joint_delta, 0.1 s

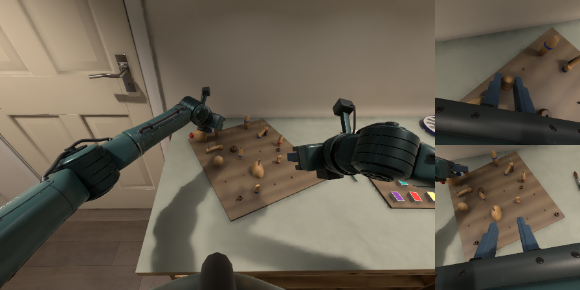R joints 56 62 -58 139 42 -80 61, 447 -200 176, 70 11 -71, 16 -99 0, 33. L joints 69 4 -68 43 54 -43 10, 724 2 68, 62 -34 -71, -48 -88 0, 21. Torso joints 368. Base. Head 0 41. Camera 113 0 504, 75 0 -66, 0 -100 0

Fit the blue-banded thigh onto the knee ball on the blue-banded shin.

R502476493466491506487500 L518509492518510482512479 T502 B500500500
